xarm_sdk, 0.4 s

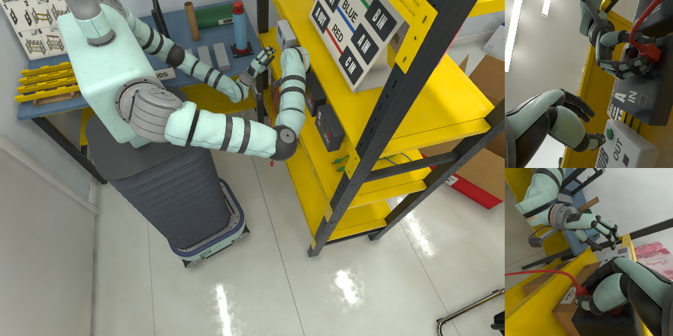R 518 -62 1072, 32 -2 -95, 17 99 3, 12, tips 14 27 104, 16 52 106, 4 52 106. L 515 65 1093, 97 13 22, 18 26 -95, 30, tips 13 -18 104, 18 -61 105, 3 -61 105. Base. Camera 30 -728 1829, 21 46 -86, 87 -48 -5
right.set_servo_cartesian([518.4, -62.4, 1072.0, 178.1, 18.4, 169.9])
right.set_gripper_position(132)
right.move_thumb(13.6, 27.3, 104.3)
right.move_index(16.3, 52.4, 105.8)
right.move_middle(4.0, 52.3, 105.6)
left.set_servo_cartesian([515.4, 65.1, 1092.9, -76.9, 13.2, -79.4])
left.set_gripper_position(315)
left.move_thumb(12.8, -18.4, 104.2)
left.move_index(17.6, -60.8, 105.1)
left.move_middle(3.5, -60.8, 105.2)
base.move(0.0, 0.0, 0.0)

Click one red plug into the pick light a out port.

right.set_servo_cartesian([519.8, -63.1, 1071.2, 178.1, 18.4, 169.8])
right.set_gripper_position(246)
right.move_thumb(12.6, 20.2, 103.5)
right.move_index(16.2, 58.6, 104.9)
right.move_middle(4.0, 58.5, 104.6)
left.set_servo_cartesian([516.4, 64.9, 1092.5, -76.9, 13.3, -79.4])
left.set_gripper_position(317)
left.move_thumb(13.0, -18.1, 104.2)
left.move_index(17.6, -61.0, 105.1)
left.move_middle(3.5, -61.0, 105.2)
base.move(0.2, -0.1, 0.0)
